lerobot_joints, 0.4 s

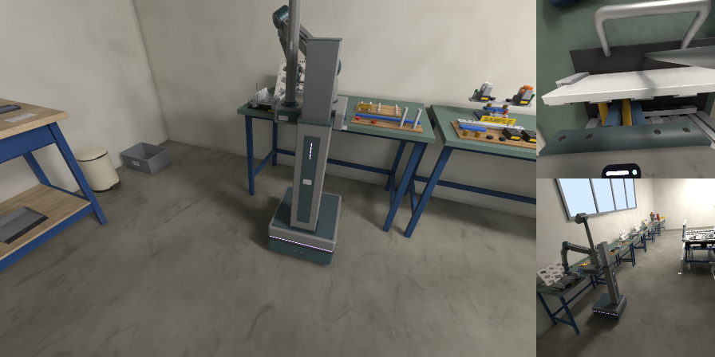R joints -65 53 -38 118 64 33 74, 422 243 38, 0 1 -100, -100 8 0, 15. Torso joints 610. Base. Camera -1295 -133 569, 78 26 -57, 31 -95 0
{"j1.pos": -64.7, "j2.pos": 52.7, "j3.pos": -37.9, "j4.pos": 118.0, "j5.pos": 64.4, "j6.pos": 33.3, "j7.pos": 74.0, "grip.pos": 14, "t1.pos": 609.6, "forward.pos": 0.0, "left.pos": 0.0, "turn_left.pos": 0.0}

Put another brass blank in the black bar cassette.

{"j1.pos": -64.6, "j2.pos": 53.0, "j3.pos": -37.7, "j4.pos": 117.9, "j5.pos": 64.9, "j6.pos": 33.1, "j7.pos": 73.5, "grip.pos": 0, "t1.pos": 610.8, "forward.pos": 0.1, "left.pos": 0.1, "turn_left.pos": 0.0}
